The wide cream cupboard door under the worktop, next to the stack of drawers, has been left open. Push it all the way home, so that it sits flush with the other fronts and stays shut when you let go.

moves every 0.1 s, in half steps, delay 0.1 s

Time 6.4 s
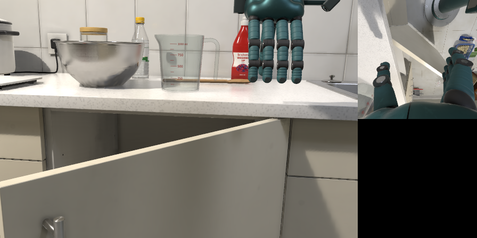C512 R539510405500600500488500401126t500424645i535574647m512574647r488574647l465574647

hold
R492510486502504501500
R479524463506508502500
R466538441508512503500
R458544431508514503500
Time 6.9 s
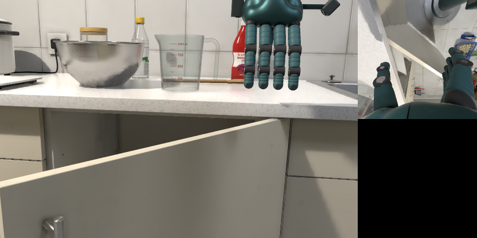C512 R537513400499600503485503401126t500424645i535574647m512574647r488574647l465574647

R456548427510514504500
R454550423511516505500
R452554422511516505500
R452556422510516504500
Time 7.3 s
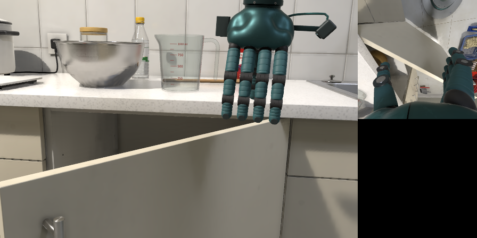C512 R528522386498599510474509404126t500424645i535574647m512574647r488574647l465574647

R452556427510516506500
R448556429510516506500
R446558435510516506500
R444558439510518506500
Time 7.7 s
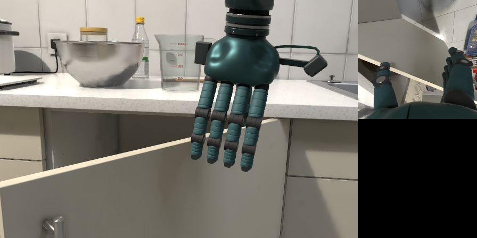C512 R518533372496598517463515408126t500424645i535574647m512574647r488574647l465574647

R445554449512518507500
R445552456512518507500
R446548466512516507500
R449540475512516507500
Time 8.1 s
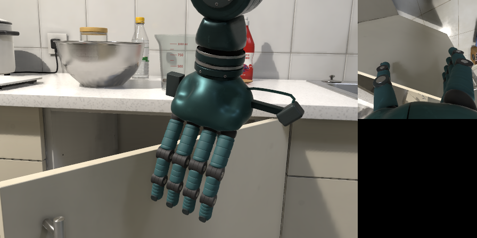C512 R507544362494596526451520415126t500424645i535574647m512574647r488574647l465574647

R453530489514518509500
R456522503514518509500
R459514517514518509500
R460508526514520509500
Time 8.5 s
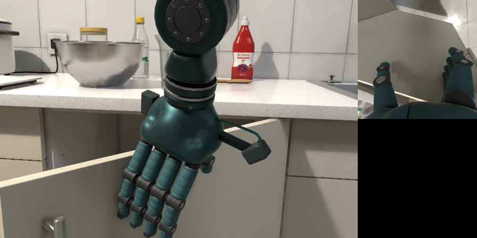C512 R498550361493593535440524423126t500424645i535574647m512574647r488574647l465574647

R458504537515520510500
R450504549515520510500
R448504559515520507500
R447504566515520507500
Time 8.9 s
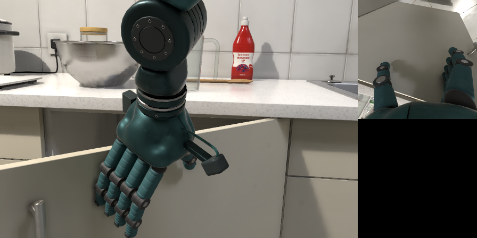C512 R489551369493589545429527435126t500424645i535574647m512574647r488574647l465574647

R447504573516520508500
R450504575516520508500
R454504577515520507500
R457504579515520507500
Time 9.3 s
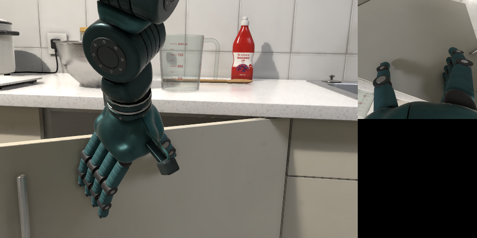C512 R479551383496584554420529448126t500424645i535574647m512574647r488574647l465574646

R459504583515520507500
R462504582515520507500
R468506584515520507500
R472506586516518505500
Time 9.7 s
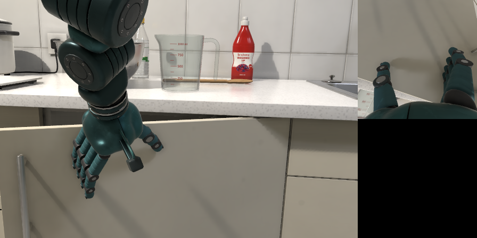C512 R471552400500579562412530463126t500424645i535574647m512574647r488574647l465574646

R476506587516518505500
R480506584516518505500
R484506578513518506500
R488506571514518504500
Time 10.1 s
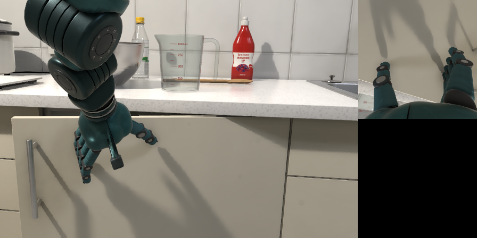C512 R466553417506572569407530477126t500424645i535574647m512574647r488574647l465574647

R493504564514516504500
R494506558512514503500
R497504550511514505500
R497504543511512502500
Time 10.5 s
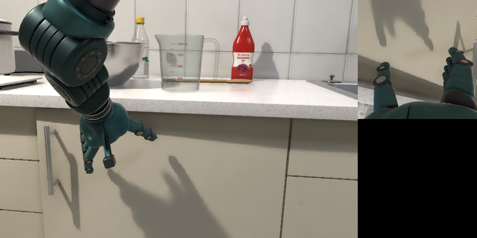C512 R465554429512567573405529490126t500424645i535574647m512574647r488574647l465574647

R500504538511512502500
R500504533509510501500
R500504526508508503500
R499504521506506502500
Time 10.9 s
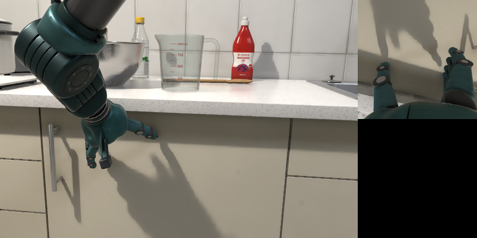C512 R465555437517563576404528499126t500424645i535574647m512574647r488574647l465574647

R499502513504504500500
hold
hold
R500498500
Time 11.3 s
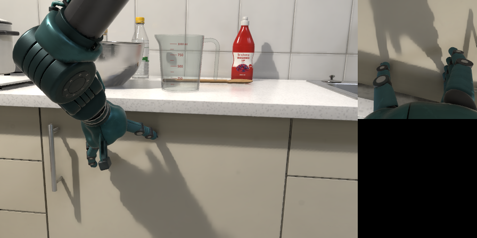C512 R465555438518561577404527501126t500424645i535574647m512574647r488574647l465575646

R497492482
R495486459
R490478430
R491474414
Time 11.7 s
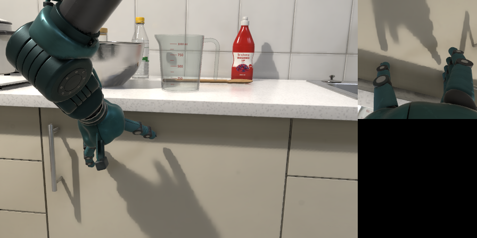C512 R464553433519561577404527502126t500424645i535574647m512574647r488574647l465574646

R488472407
R491476416
R492480434
R493486451
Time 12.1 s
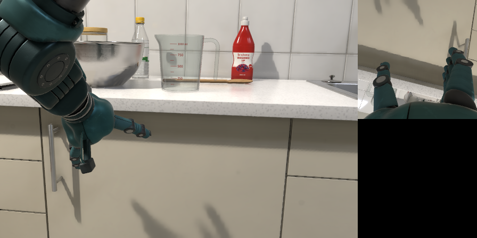C512 R462548416519561577404527502126t500424645i535574647m512574647r488574647l465574646

R497492475
hold
R500500500
hold
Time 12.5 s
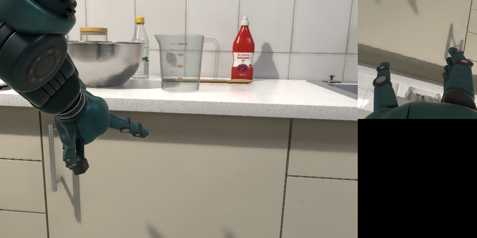C512 R462547411519561577404527502126t500424645i535574647m512574647r488574647l465574646

hold
hold
hold
hold
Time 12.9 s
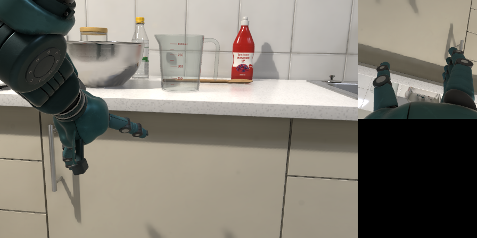C512 R461547411519561577404527502126t500424645i535574647m512574647r488574647l465574646

hold
hold
hold
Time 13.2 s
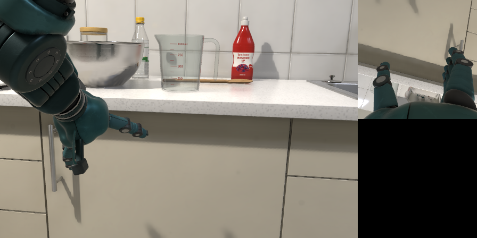C512 R461547411519561577404527502126t500424645i535574647m512574647r488574647l465574646

hold
hold
hold
hold
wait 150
done
